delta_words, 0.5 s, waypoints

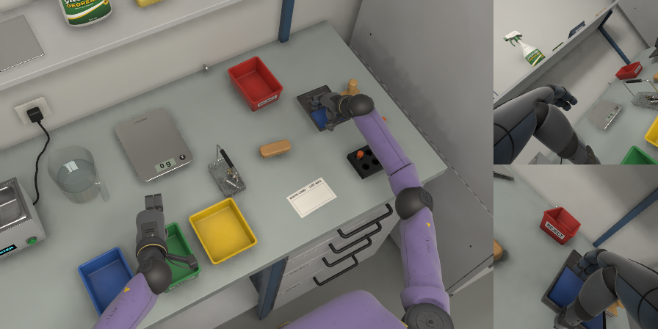R 281 1325 911, -1 100 4, -44 -5 90, 67, tips 16 -2 106, 26 80 107, 7 80 107. L -162 1139 485, -9 89 44, 19 45 -87, 83, tips 16 11 104, 26 -92 107, 7 -92 107. Camera 1393, 3 87 49, 100 -4 0

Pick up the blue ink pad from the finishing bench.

R up 18 near 10 cw 1 close 14t501527501i500480498m500489500 L left 1 down 1 near 1t500499501i500500500m500500500
